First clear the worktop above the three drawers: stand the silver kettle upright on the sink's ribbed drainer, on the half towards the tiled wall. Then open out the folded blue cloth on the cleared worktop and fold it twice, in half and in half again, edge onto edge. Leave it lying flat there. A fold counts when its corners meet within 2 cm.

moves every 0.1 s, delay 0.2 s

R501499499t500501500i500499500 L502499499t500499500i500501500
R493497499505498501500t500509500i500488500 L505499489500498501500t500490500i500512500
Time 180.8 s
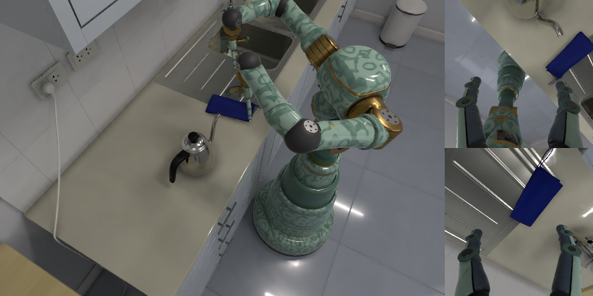C557 R512697478500600500528500404083t500451596i500549597e561665516 L521684407500600500472500596083t500550596i500451597e552650353

R479493499512496504500t500512500 L509500473499494503500t500488500
R471490498516495505500t500511500i500490500 L511500462499491504500t500489500i500511500
R469489497517494505500t500508499i500490499 L512500460499491504500t500492499i500510499
R469489495517493505500t500506500i500490500 L513500461499491504500t500494500i500511500
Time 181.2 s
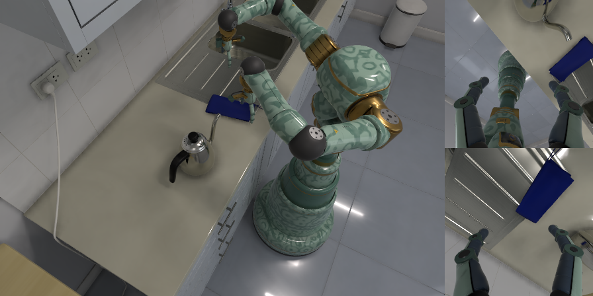C557 R505696478497599512532512406067t500460597i500538597e557662513 L523684400497600499467500594067t500540597i500461597e554650347

R469489492517493505500t500505500i500496500 L513499461499491505500t500495500i500511500
R470489488516493505500t500506500i500496500e475480469 L513499461499491504500t500495500i500505500
R471489485516492505500t500501500i500490499 L513500461499491504500t500494500i500504500
R472488482516491506500t500517498i500468490 L512501461499490504500t500498500
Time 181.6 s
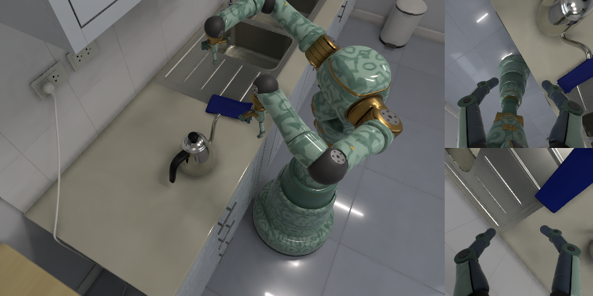C557 R491691476488593536539538416051t500468597i500530597e546653503 L527684382491600497454498589049t500532597i500473597e563650332

R474489479516491505500t500501500i500500499 L512500461499490504500t500492499i500520495
R475489475516491505500t500499500i500509501 L512500461499491504500t500498500i500501500
R477490471516491505500t500494500 L513500461499491504500t500493499i500508498
R479491468515491505500i500508501 L513500461499491504500t500500501i500491501
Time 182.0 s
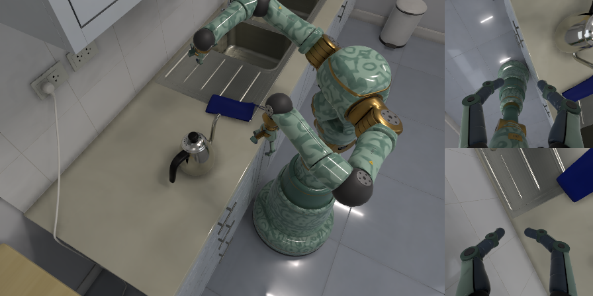C557 R478686468475580555546559434028t500476596i500515595e537647489 L532684365485599494441496581032t500525596i500483596e575653320

R480491466515490505500 L512500461499491504500i500494501e532505485
R482492463515490505500i500501500e489499454 L512500462499491504500t500502500
R485493458515490506500e491502452 L512499462499491504500
R489495455514489506500e494504453 L512499462498491504500
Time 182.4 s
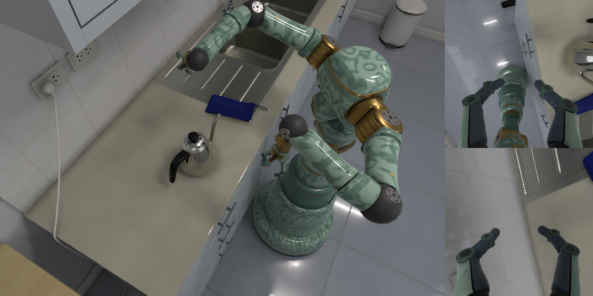C557 R467682454461563567549576457044t500472596i500527597e530645471 L537685348480598490431493572036t500524597i500478596e590656312

R491496453514489505500 L512500462498491504500
R495496452514489505500 L512500463499491505500
R499497450513489505500 L511499463499491505500
R503498449512489506500 L512499463499491504500
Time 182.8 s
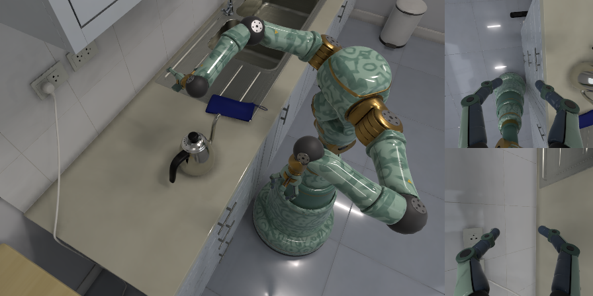C557 R462680433446544571547586483044t500472596i500528597e527646451 L542685330476596485422490562038t500525596i500476597e604660307

R507499450511490506500 L512500463499491504500
R511499451511490505500 L509500474499493503500
R513500451510490505500e511521464 L504499490
R517500452509490505500e511523467
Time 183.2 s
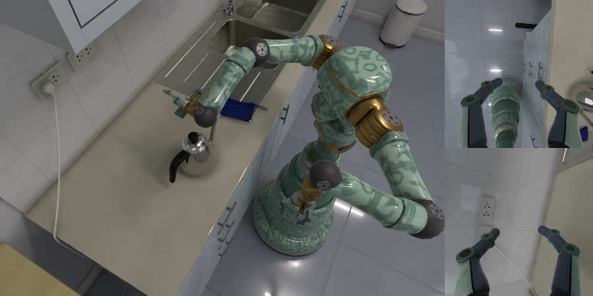C557 R463679410431526568541591506044t500472596i500528597e529651432 L546685313472594481415485551038t500525596i500476597e615664306

R521500454509491505500e514522468 L500499502
R524500455508491505500e517520468
R526500455507491505500e520523469 Le498499500
R520500468506494504500e518521477
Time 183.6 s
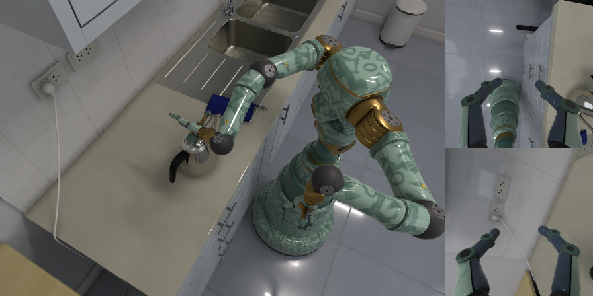C557 R470679388421511560532591525044t500472596i500528597e534659418 L546685312472594480415485550038t500525596i500476597e617665306

R509500488
R503499501500499500500
hold
R501499503
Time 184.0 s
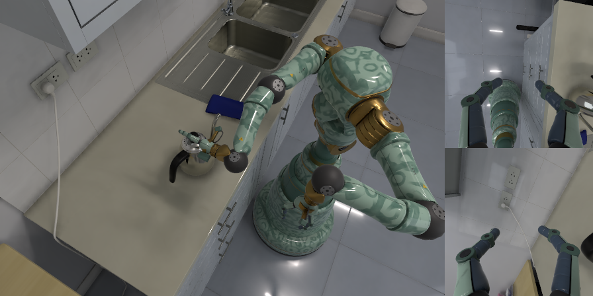C557 R476679376416504555526591533044t500472596i500528597e540666409 L547685312472594480415485550038t500525596i500476597e617665306

hold
hold
hold
hold
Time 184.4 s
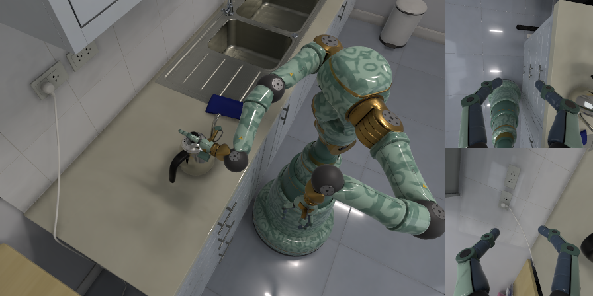C557 R476679376416505554526591533044t500472596i500528597e540666409 L546685312472594480415485550038t500525596i500476597e617665306

hold
L501498503
hold
hold
L501498502
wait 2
R502501503 L501501502
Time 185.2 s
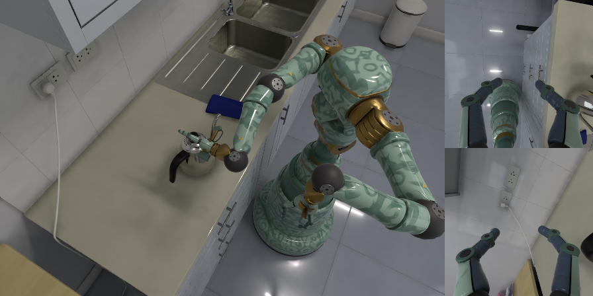C557 R476679376416504554526591533044t500472596i500528597e540666409 L547685312472594480415485550038t500525596i500476597e617664306

R501505502e500512499 L501505501e497508499
R501511502e499520499 L501511501e496517499
R501516503e497523500 L500516501e496522499
R501521503e497525500 L500521501e498522499
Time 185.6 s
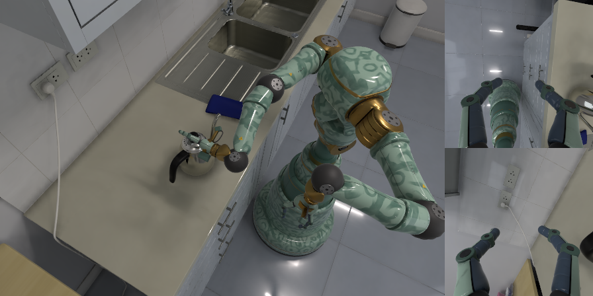C557 R476680376416505554526591533044t500472596i500528597e539668409 L547686313472594480415485550038t500525596i500476597e617666306

R501520502500500500500e498524499 L501520502e498520499
R502519502e498524499 L501519502e497521499
R502519503e497523500 L501518501e497522499
R501516503e497519500 L501516501e496519499
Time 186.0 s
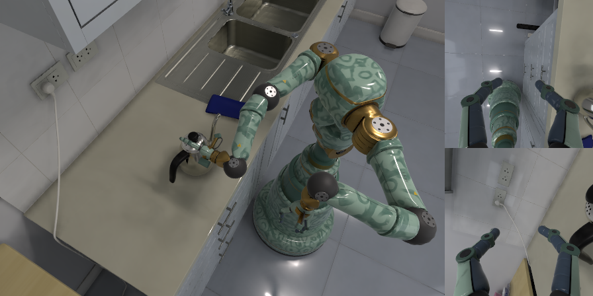C557 R476690376416505554526591533044t500472596i500528597e537680410 L546696313472594480415485550038t500525596i500476597e616678306

R501516502e498520499 L501516502e497519499
R502517502e497522499 L501517502e496521499
R502519502e497523500 L501519501e497521499
R501518502e497522500 L501518501e497520499
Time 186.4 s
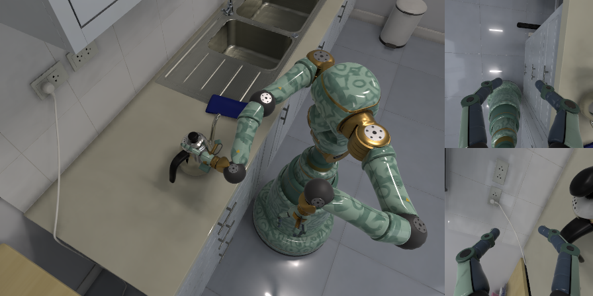C557 R476699376416505554526591533044t500472596i500528597e535689411 L546704313472594480415485550038t500525596i500476597e615687306

R501518502e497523500 L501518501e496522499
R501518502e496523500 L501518501e496523499
R501520502e496525500 L501520502e496523499
R502522502e496526500 L501522502e497524499
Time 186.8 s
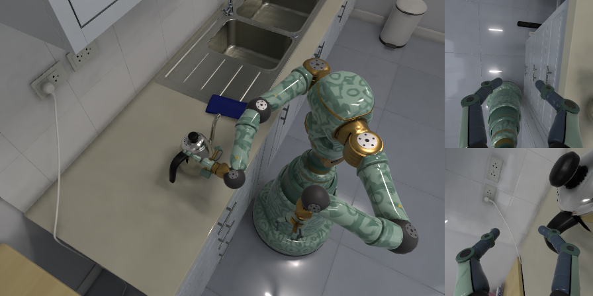C557 R476707376416505554526591533044t500472596i500528597e533698412 L546713312472594480415485550038t500525596i500476597e615696305

R502522502e496526500 L501522501e497524499
R501519502e496525500 L501519501e497523499
R501518502e496525500 L501518502e496523499
R502515502e495523501 L501515502e495522499
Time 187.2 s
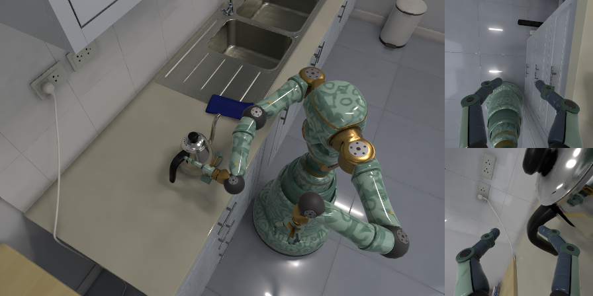C557 R476716376416505554526591533044t500472596i500528597e531706413 L546721312472594480415485550038t500525596i500476597e615704305

R502510502e496518501 L501510501e495519499
Re499511500 L501504501e496511499
Le497504500
hold
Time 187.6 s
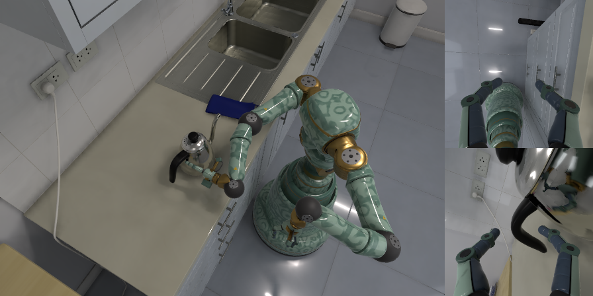C557 R476723376416505554527591533044t500472596i500528597e528716414 L546728313472594480415485550038t500525596i500476597e614713305

hold
R492501509t500502500i500498500
R483501515t500508499i500488498
R480501517t500501500i500498500
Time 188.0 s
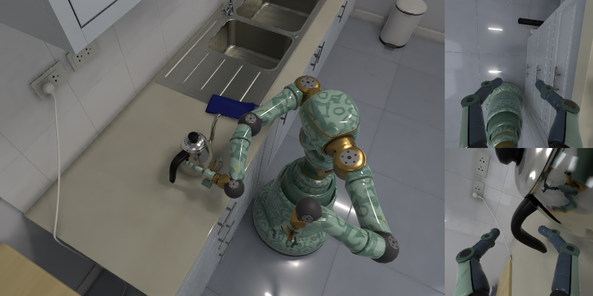C557 R476723376416505554526591533044t500472596i500528597e528717414 L547728313472594480415485550038t500525596i500476597e614714305

R482501515t500500501 L501499501
R489501510
Rt500499500
hold
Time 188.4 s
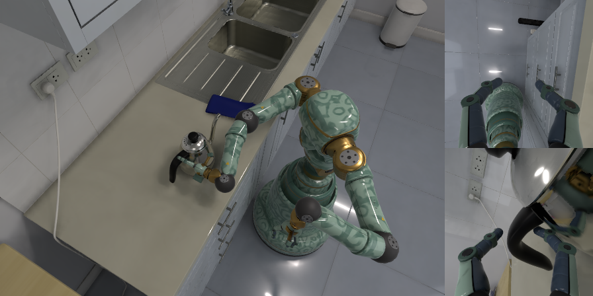C557 R468723382416505554526591533037t500475596i500523596e526717418 L546729313472594481415485550038t500525596i500476597e614714305

Rt500505500i500495500
Rt500505500
Rt500505500i500495500
Rt500505500i500495500
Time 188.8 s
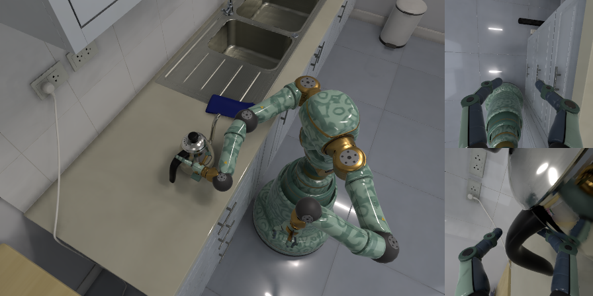C557 R467724383416505554526591533036t500477597i500523597e525717419 L547729312472594480415485550038t500525596i500476597e614714305

Rt500505500i500495500
Rt500505500i500495500
Rt500505500i500495500
Rt500505500i500495500
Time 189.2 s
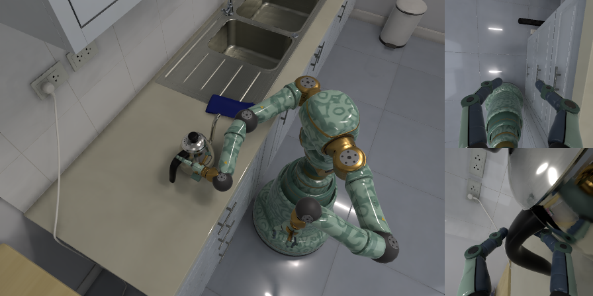C557 R467724383416505554526591533024t500483597i500517597e525717419 L547729313472594481415485550038t500525596i500476597e614714305

Rt500501500i500495500
Rt500509497i500488496
Rt500524486i500468479
Rt500533474i500461460
Rt500530479i500464468
Rt500531476i500463463
Rt500532473i500462457
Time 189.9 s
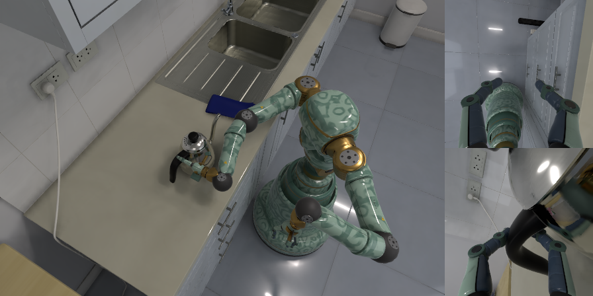C557 R467724383416505554526591533013t500488595i500512596e525717419 L546729313472594481415485550038t500525596i500476597e614714305

R502500502501500500500t500533471i500461454
hold
R501499502
R501493501503500498500t500532472
R502486501505500497500
R502479502504500497500t500530476i500461453
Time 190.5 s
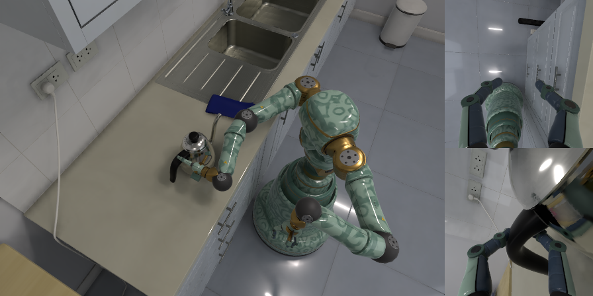C557 R467723383416504554526591533012t500489594i500512596e525717419 L546729313472594481415485550038t500525596i500476597e614714305

R502475502503500498500t500527480
R501472502t500524483
R501471502t500522484i500457451
R502481502501500499500
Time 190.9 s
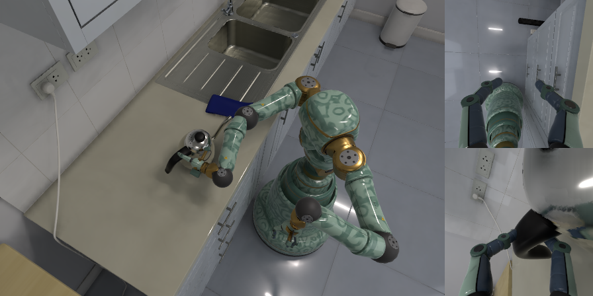C557 R467715383416505554529588537011t500495591i500517596e525713419 L546729313472594480415485550038t500525596i500476597e614714305

Ri500457449
hold
Ri500457451
R501498502501500499500i500458449
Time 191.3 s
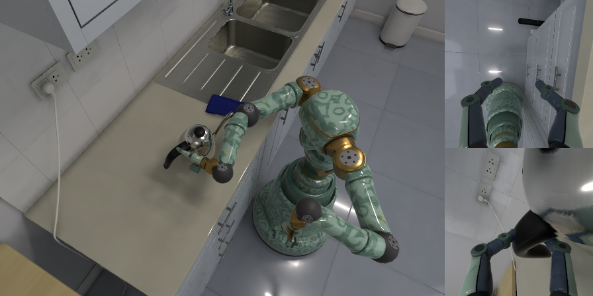C557 R467709383416505554529588537011t500494592i500517596e526709419 L547729313472594480415485550038t500525596i500476597e614714305

Ri500458450
R502499502502500499500
R502499502e501510498
Re501517496
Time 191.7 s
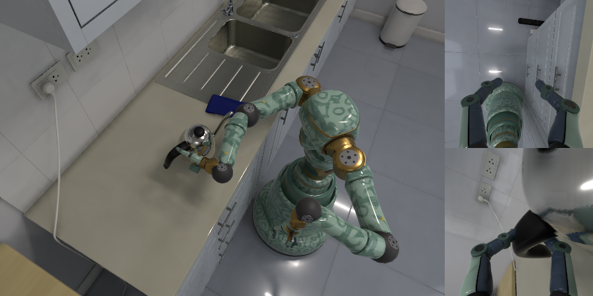C557 R467708383416505555529588538011t500494592i500517596e526709419 L546729313472594481415485550038t500525596i500476597e614714305

R501499502e502517494
Re504518495
R501498502501499499500t500522484e504518496
R497497509501493499500
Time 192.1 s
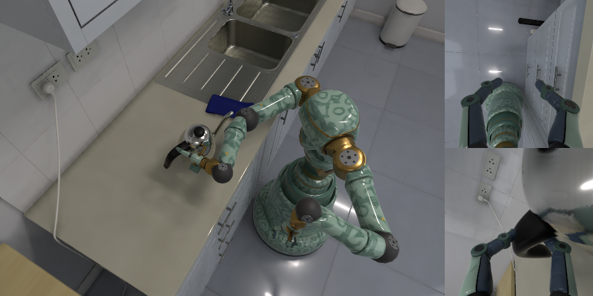C557 R467709383416505555530588538011t500494592i500517596e526714418 L546729313472594480415485550038t500525596i500476597e614714305

R492495517501486499500
R490494521500483499500
R491495522500482499500
R494495528500483499500
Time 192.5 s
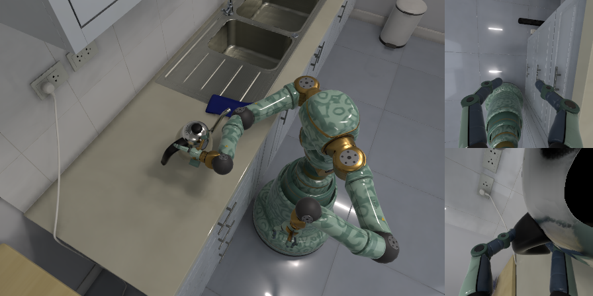C557 R464708387410505542525587542011t500494593i500516596e523721425 L546729313472594481415485550038t500525596i500476597e614714305

R496495535500486498500
R498496542500489496500
R500497547499491495500
R502498549499492495500
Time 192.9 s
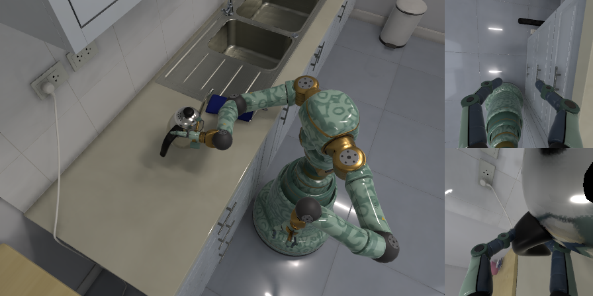C557 R461706402402508518516588546012t500494593i500516596e517726451 L546729313472594481415485550038t500525596i500476597e614714305

R502498549499493495500t500522485i500459450
R502498549499493494500
R502498549499493494500
R502498549499493495500
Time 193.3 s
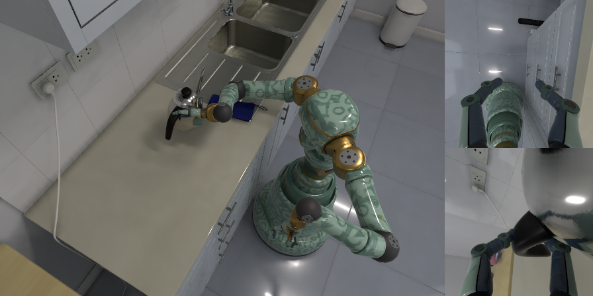C557 R461706420401515508517588545012t500494593i500516596e519728468 L546729313472594481415485550038t500525596i500476597e614714305

R503498549500493495500i500460449
R505498549500493495500
R507498548499493495500
R508499548499492495500
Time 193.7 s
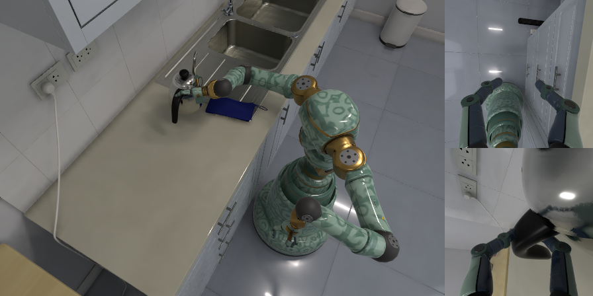C557 R462706441403523496519587545012t500494593i500516596e528727489 L546729313472594480415485550038t500525596i500476597e614714305

R510499547499492495500
R512499545500492496500
R514500543501492499500
R515500540501492500500
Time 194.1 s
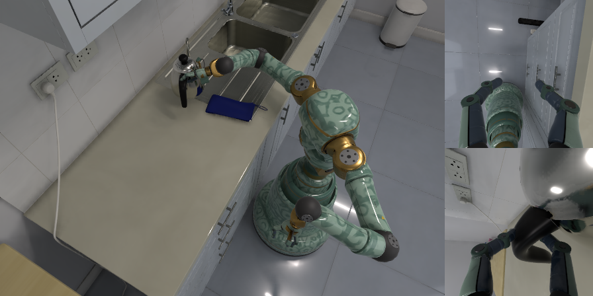C557 R466707464406530482520587544012t500494593i500516596e550719511 L546728313472594480415485550038t500525596i500476597e614714305

R516500538501493500500
R514500532501495500500e538460507
R511500522501496500500e528446495
R509500514t500522486i500460448e518423478
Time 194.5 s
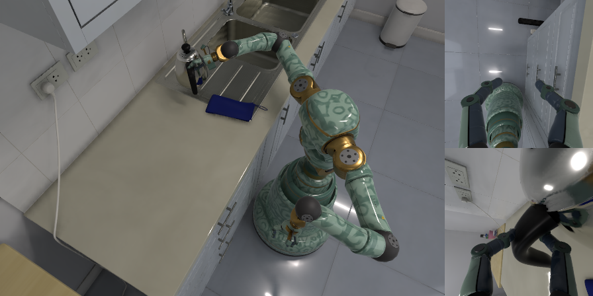C557 R472707479408530474516588545012t500494593i500516596e565709518 L546728313472594480415485550038t500525596i500476597e614714305

R506497508502497501500e506418462
R505495505502496501500e497444466
R507498507501496500500e498473480
R509499514501497501500t500523484i500461447e501486488
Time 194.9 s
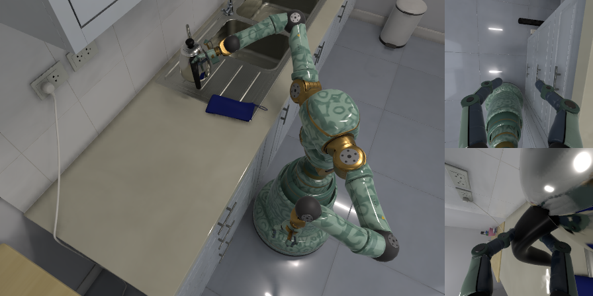C557 R475708485409530470513587547012t500493594i500516596e574679509 L546729313472594480415485550038t500525596i500476597e614714305

R514499524501495501500e504491493
R520500533501493500500e508497499
R523501538501492500500e508502503
R522502538502491500500e503504504
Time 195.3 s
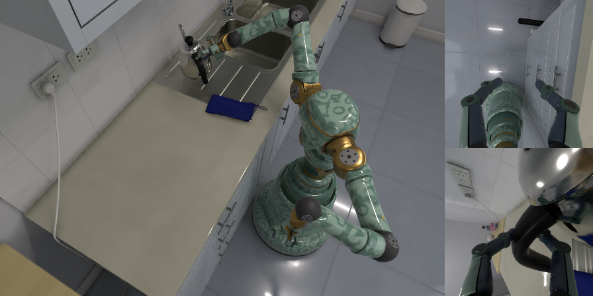C557 R479708493412529463509588547012t500493594i500516596e575670503 L546728313472594480415485550038t500525596i500476597e614714305

R519504533502492500500e499506505
R516507527501493500500e497509507
R512511520501494500500e495511508
R508512513501495501500e494511508
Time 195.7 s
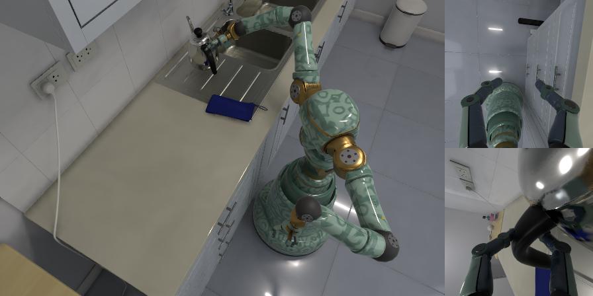C557 R489711509418530452504587548012t500493594i500516596e577673506 L546728313472594480415485550038t500525596i500476597e614714305

R504507506501497501500e496507505
R502501501e498503502
Re499500500
hold
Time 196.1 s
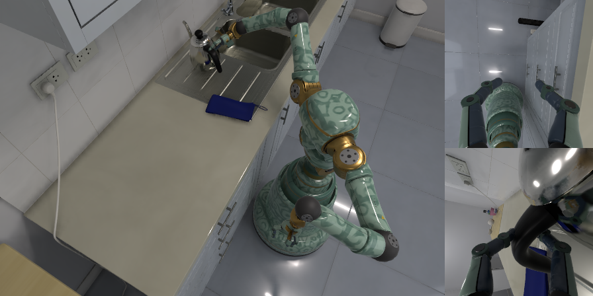C557 R491715513420530448501588548012t500493594i500516596e576676508 L546728313472594480415485550038t500525596i500476597e614714305

R502499500501500502500
R503503500500500504500
R505508500498500506500
R505511500498500506500
